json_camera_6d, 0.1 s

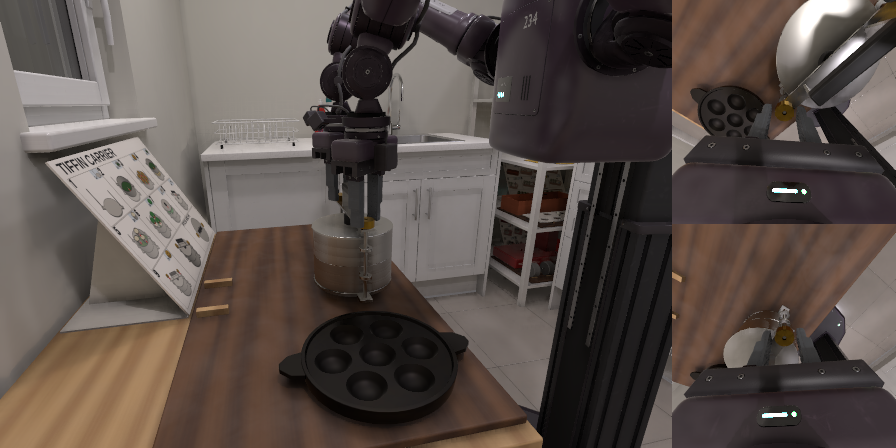R 10 -64 750, 2 95 31, 67 -24 71, 35. L 47 -13 585, 2 95 32, 62 -26 74, 35. Base. Camera 1115, -2 -95 -31
{"right": {"position": [0.010, -0.064, 0.750], "rotation": [-0.746, -0.190, 0.638, 0.666, -0.242, 0.706], "gripper": 0.035}, "left": {"position": [0.047, -0.013, 0.585], "rotation": [-0.784, -0.181, 0.594, 0.621, -0.261, 0.739], "gripper": 0.035}, "base": [0.000, 0.000, 0.000]}

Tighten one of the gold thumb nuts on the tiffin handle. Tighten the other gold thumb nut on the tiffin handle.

{"right": {"position": [0.010, -0.063, 0.751], "rotation": [-0.977, -0.044, 0.208, 0.212, -0.307, 0.928], "gripper": 0.035}, "left": {"position": [0.047, -0.013, 0.585], "rotation": [-0.988, -0.025, 0.154, 0.154, -0.311, 0.938], "gripper": 0.035}, "base": [0.000, 0.000, 0.000]}
